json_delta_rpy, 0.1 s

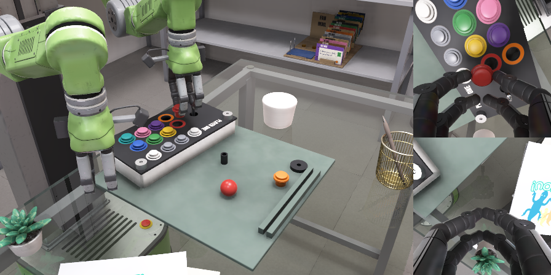R 461 -262 113, -3 -2 -100, 73 -68 -1, 0, tips 18 -4 147, 18 6 147, -18 6 146, -18 -4 146. L 420 48 109, 1 -1 -100, -79 61 -1, 27, tips 18 21 146, 18 -22 146, -18 -10 143, -18 9 143. Base. Camera 912 -600 551, -47 69 -55, 84 55 -2

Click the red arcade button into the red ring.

{"left": {"position": {"x": -4.0, "y": 3.0, "z": -6.2}, "rotation": {"roll": 0.0, "pitch": -0.1, "yaw": 1.1}, "grip": 0.10}}
